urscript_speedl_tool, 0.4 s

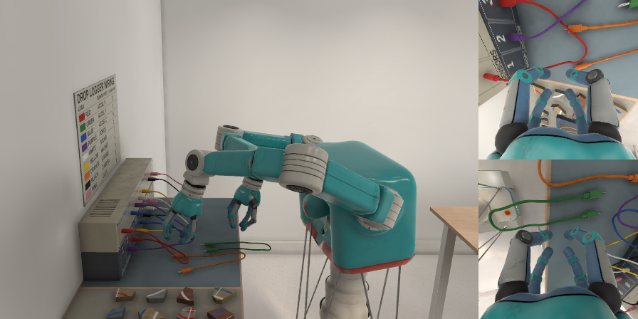R 6 594 1256, -30 95 -8, -76 -19 62, 29, tips 0 -21 123, 21 0 123, 0 21 123, -21 0 123. L -159 541 1073, -34 94 -1, 65 24 72, 36, tips 0 25 123, 25 0 123, 0 -25 123, -25 0 123. Base. Camera 650, 0 29 96, 100 -2 0

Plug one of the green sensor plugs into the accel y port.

speedl(in_tool([0.056, 0.102, 0.017, -0.41, 0.47, -0.13]), a=5) # right
rq_move(196) # right
set_thumb([0.000, 0.000, 0.000]) # right
set_index([0.000, 0.000, 0.000]) # right
set_middle([0.000, 0.000, 0.000]) # right
set_ring([0.000, 0.000, 0.000]) # right
speedl(in_tool([0.000, 0.000, 0.000, 0.00, 0.00, 0.00]), a=5) # left
rq_move(183) # left
set_thumb([0.000, 0.000, 0.000]) # left
set_index([0.000, 0.000, 0.000]) # left
set_middle([0.000, 0.000, 0.000]) # left
set_ring([0.000, 0.000, 0.000]) # left
set_base([0.000, 0.000, 0.000])
